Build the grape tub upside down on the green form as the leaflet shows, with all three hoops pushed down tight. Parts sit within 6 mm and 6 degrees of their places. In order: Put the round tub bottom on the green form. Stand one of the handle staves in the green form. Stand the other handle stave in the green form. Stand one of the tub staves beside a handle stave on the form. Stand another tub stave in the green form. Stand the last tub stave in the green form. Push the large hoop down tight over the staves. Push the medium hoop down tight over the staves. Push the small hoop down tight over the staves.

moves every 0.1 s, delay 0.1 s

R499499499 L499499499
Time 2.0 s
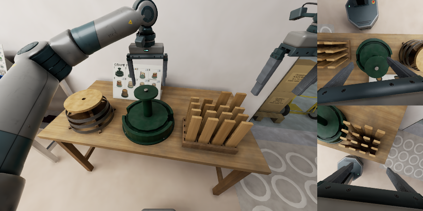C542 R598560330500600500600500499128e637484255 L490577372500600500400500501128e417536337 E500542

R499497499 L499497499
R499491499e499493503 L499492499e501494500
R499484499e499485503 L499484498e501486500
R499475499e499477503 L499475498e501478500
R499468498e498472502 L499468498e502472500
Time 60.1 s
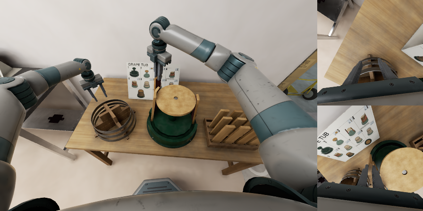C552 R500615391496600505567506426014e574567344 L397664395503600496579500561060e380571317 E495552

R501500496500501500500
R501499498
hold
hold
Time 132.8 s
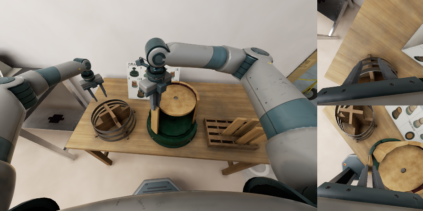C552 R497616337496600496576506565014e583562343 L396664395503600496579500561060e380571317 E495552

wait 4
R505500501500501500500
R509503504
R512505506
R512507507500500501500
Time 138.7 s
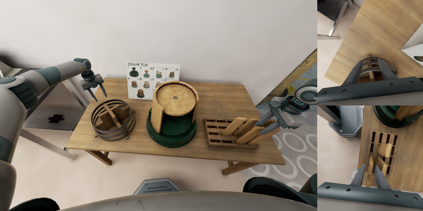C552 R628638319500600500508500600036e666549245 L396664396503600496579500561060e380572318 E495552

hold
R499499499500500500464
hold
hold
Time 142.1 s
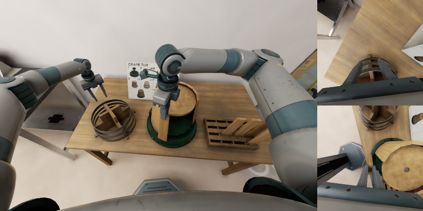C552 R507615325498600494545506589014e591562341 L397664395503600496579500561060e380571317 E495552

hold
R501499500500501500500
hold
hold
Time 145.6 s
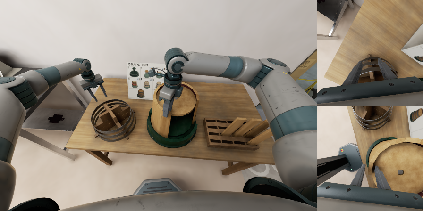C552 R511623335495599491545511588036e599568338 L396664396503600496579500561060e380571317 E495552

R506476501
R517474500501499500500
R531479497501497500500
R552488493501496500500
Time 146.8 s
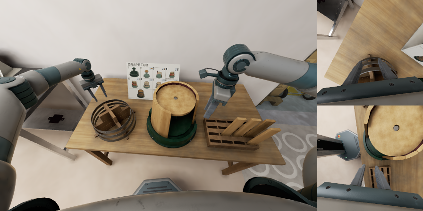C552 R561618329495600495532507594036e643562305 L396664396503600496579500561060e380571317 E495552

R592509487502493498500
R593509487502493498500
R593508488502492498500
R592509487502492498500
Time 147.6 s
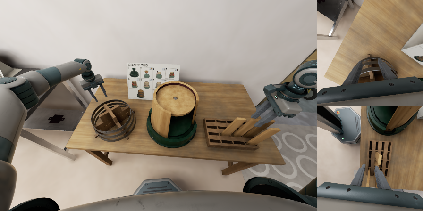C552 R619625321498600498516503599036e666550251 L396664396503600496579500561060e380572318 E495552

R569514490502494499500
R549521492
R531529494501497499500
R515530496
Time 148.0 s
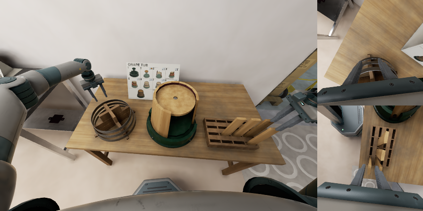C552 R642629318499600499509501600036e666546238 L396664396503600496579500561060e380572318 E495552

R507526498
R502516498501500499500
R500508499
hold
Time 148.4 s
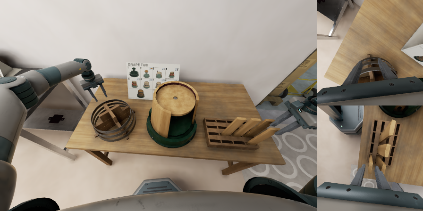C552 R646638318499600500508500600036e666546238 L396664396503600496579500561060e380572318 E495552

hold
hold
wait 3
R498498499
R497498499
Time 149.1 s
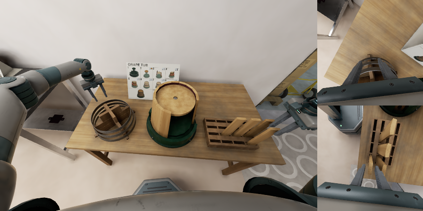C552 R646639318500600500508500600036e666546238 L396664396503600496579500561060e380572318 E495552

hold
hold
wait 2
R499498499500500500464
hold
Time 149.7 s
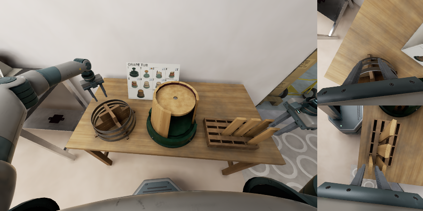C552 R646639318500600500508500600036e666546238 L396664396503600496579500561060e380572318 E495552

hold
hold
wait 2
R499491499
R499477498
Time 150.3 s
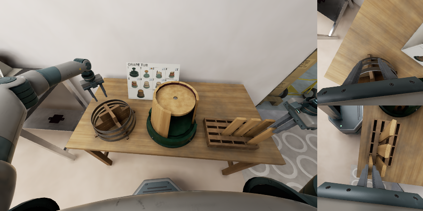C552 R646638318500600500508500600014e666546238 L396664396503600496579500561060e380572318 E495552

R498463498
R497454498
R488456498
R475465499
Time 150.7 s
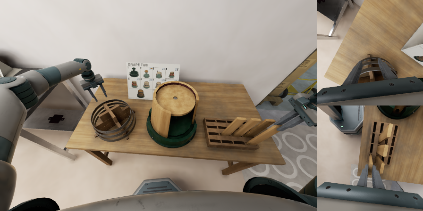C552 R646630317500600500508500600014e666545236 L396664396503600496579500561060e380572318 E495552

R457475498
R441481498
R428484498
R421486498
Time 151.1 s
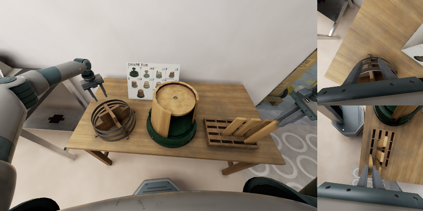C552 R635620317500600500508500600014e666545238 L396664396503600496579500561060e380572318 E495552

R415489497499500500500
R412492496
R409493495498500501500e485523581
R408494495e477522589
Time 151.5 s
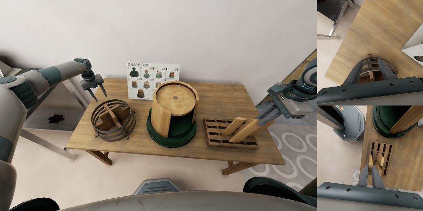C552 R609617317501600500508500600014e665551254 L396664396503600496579500561060e380572318 E495552

R408494495498500501500e467521597
R408495495e456520602
R407495495498500500500e444518606
R407496494e430515605
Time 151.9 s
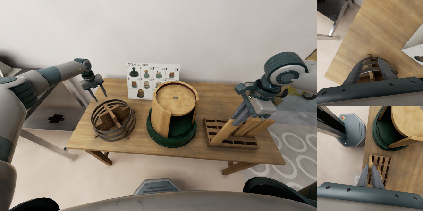C552 R580615316500600498509502600014e657558283 L396664396503600496579500561060e380571318 E495552

R407495494498500501500e422512598
R407494494498500501500e414508590
R411494495
R418495496
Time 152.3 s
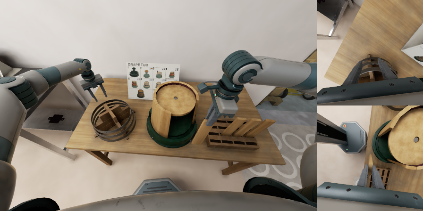C552 R551614315500600496509504600014e634562315 L396664396503600496579500561060e380571317 E495552

R430497503499500501500e427497547
R445501514e448490531
R463504522e469491517
R479506525e484495508
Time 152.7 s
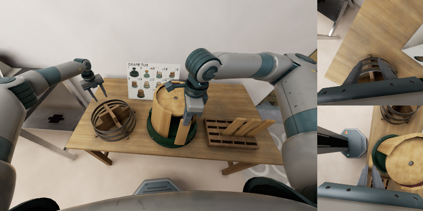C552 R528614316500600494508505599014e610561334 L397664396503600496579500561060e380571317 E495552

R491505520
R497503512
hold
hold
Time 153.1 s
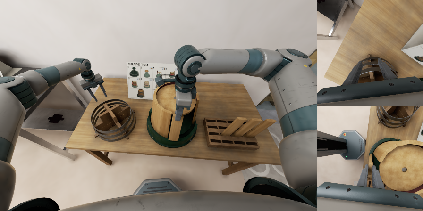C552 R522615323500600494508506599014e605559336 L396664395503600496579500561060e380571317 E495552

hold
hold
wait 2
R502500499
hold
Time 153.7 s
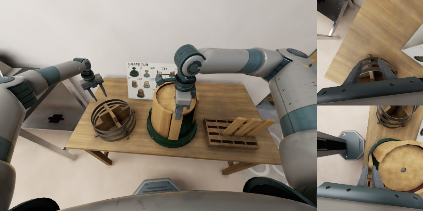C552 R522615324499600495508505599014e605559336 L396664396503600496579500561060e380571317 E495552

hold
hold
hold
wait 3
R500501504
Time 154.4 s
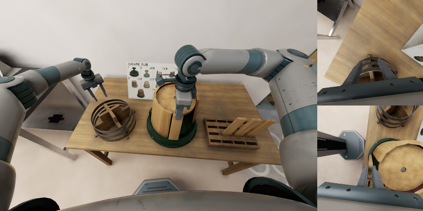C552 R522615324500600495508505599014e606559336 L396664396503600496579500561060e380571317 E495552

R500503509499499500500
R501506512
R501507512
R501510510499500501500
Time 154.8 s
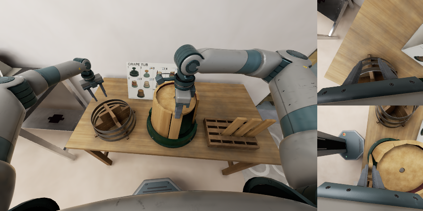C552 R522617327500600493508507599014e606560335 L396664396503600496579500561060e380571317 E495552

R501513507
R500513506498500501500
R499512506498500500500
R499508505498500500500
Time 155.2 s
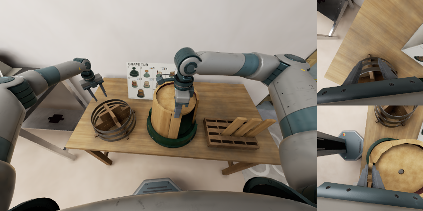C552 R522621330499600492508508599014e607563335 L396663396503600496579500561060e380571317 E495552

R499506505498500500500
hold
hold
hold
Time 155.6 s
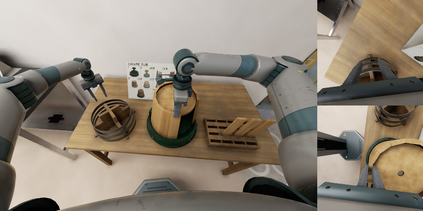C552 R522623331499599490508510599014e607565335 L396664396503600496579500561060e380571317 E495552

hold
R500499499500500500522
hold
hold
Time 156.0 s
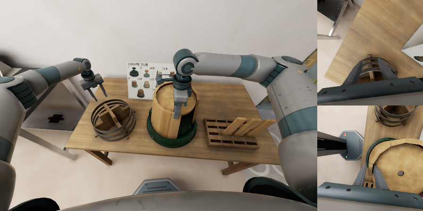C552 R522623331499599490508510599037e607565335 L396663396503600496579500561060e380571317 E495552

hold
R501493499
R501481500
R508474501
R520476501
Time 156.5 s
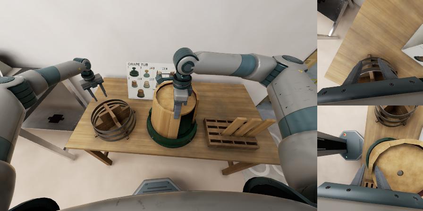C552 R522621331499599490508510599036e606564335 L396664396503600496579500561060e380571317 E495552

R538483501501500500500
R559492501502501500500
R576498501503500500500
R586503501503500500500
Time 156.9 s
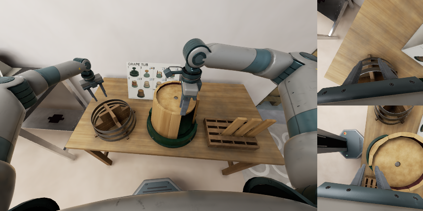C552 R531615332499600491508509599036e616560330 L397664395504600496579500561060e380571317 E495552

R590507500503500500500
R591510500503500499500e570497428
R591513499503500499500e563495424
R591515499503500499500e555494422
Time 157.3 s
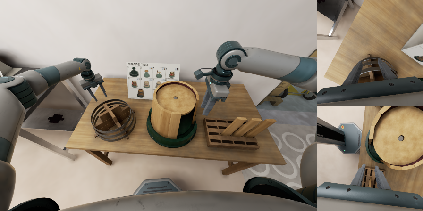C552 R558617333498600494508506600036e639560310 L396663396503600496579500561060e380571317 E495552

R591516499503500499500e548492422
R590515499503500498500
R584515499503500499500
R575516499503500499500
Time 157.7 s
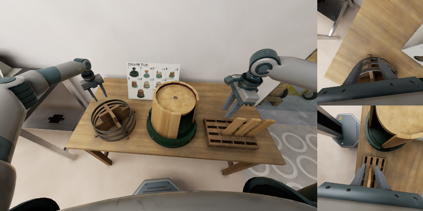C552 R587623333499600497508503600036e656557284 L396664396503600496579500561060e380571318 E495552

R559521499503500499500
R540529499
R523532500
R510530499
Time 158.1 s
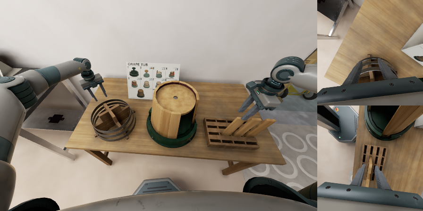C552 R608629333499600499508501600036e662555268 L396663396503600496579500561060e380571318 E495552

R504522499
hold
hold
hold
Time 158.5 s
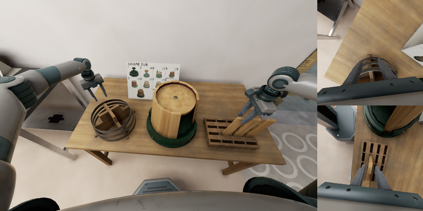C552 R611637333500600500508500600036e663557266 L396663396503600496579500561060e380571318 E495552

hold
R499499499
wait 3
R498498499
R497498499
hold
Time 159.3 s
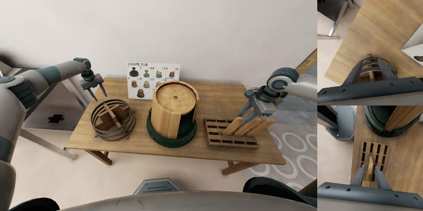C552 R611638333500600500508500600036e663557267 L396663396503600496579500561060e380571318 E495552

hold
hold
hold
R500499499500500500464
hold
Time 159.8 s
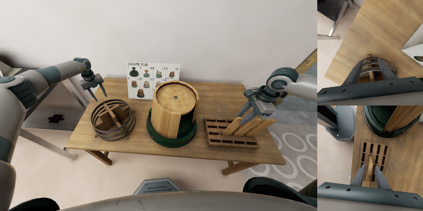C552 R610637333500600500508500600036e663557267 L396663396503600496579500561060e380571318 E495552

hold
hold
R499491499
R499477499
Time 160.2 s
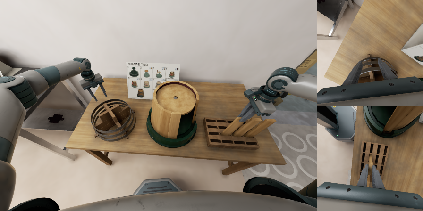C552 R610637333500600500508500600014e663557267 L396663396503600496579500561060e380571318 E495552

R498462499
R496452498
R486454497
R470462496
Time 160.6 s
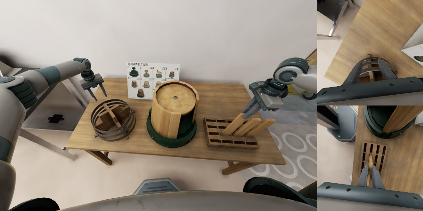C552 R610626333500600500508500600014e663555266 L396663396503600496579500561060e380571318 E495552

R450472495500499500500e488500537
R433479491499497500500e481503552
R421483487499493499500e473504565
R415487481498489499500e467506572
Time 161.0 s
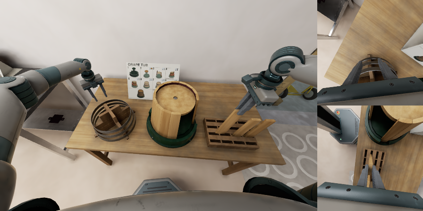C552 R594618332500600500506500600014e660555275 L396664396503600496579500561060e380571318 E495552

R411489477498485500500e455506579
R410491474497484500500e445506583
R411491473497483500500e438505583
R414493475497484500500e430504580
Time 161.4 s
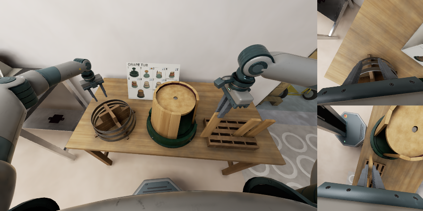C552 R566615325502600498491502600014e648557299 L396664396503600496579500561060e380572318 E495552

R423496484497485500500
R435500497498487501500
R451503508498489501500
R467505514499492501500
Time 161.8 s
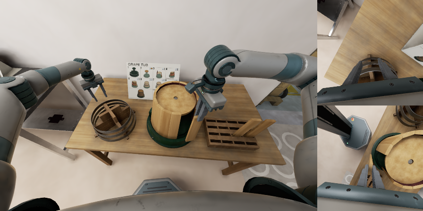C552 R543614321503600495475505597014e627558322 L396664396503600496579500561060e380571317 E495552

R481504514
hold
R496501504
hold
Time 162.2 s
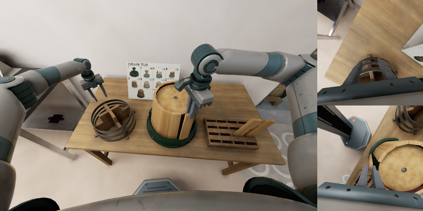C552 R536616326502600494470506595014e619560328 L396664396503600496579500561060e380571317 E495552

hold
hold
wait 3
R502499498
hold
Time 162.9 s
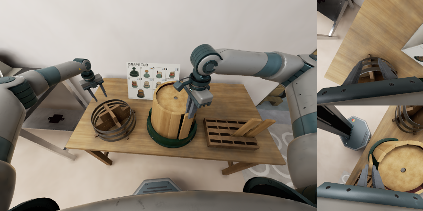C552 R536616326502600495470506595014e618560328 L396664396503600496579500561060e380571317 E495552

hold
hold
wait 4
R499500504500500501500
R497502509
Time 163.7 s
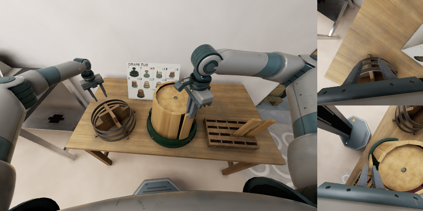C552 R536616326502600495470506595014e619560328 L396664396503600496579500561060e380571317 E495552

R496505512499500501500
R496507512
R497510509499500500500
R498513507
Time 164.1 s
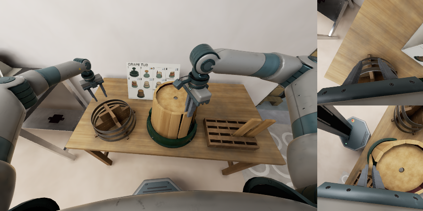C552 R535617329501600493470507595014e618561328 L396664396503600496579500561060e380571317 E495552

R497513505499500499500
R497512504498500499500
R496509504498500499500
R496506504498500499500
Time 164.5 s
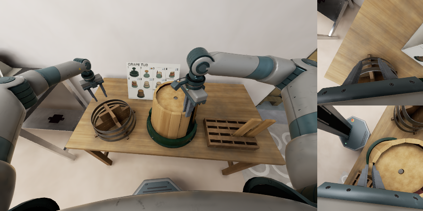C552 R534622331502600492470508595014e617564329 L396664396503600496579500561060e380571317 E495552

hold
R499501501499500500500
hold
hold
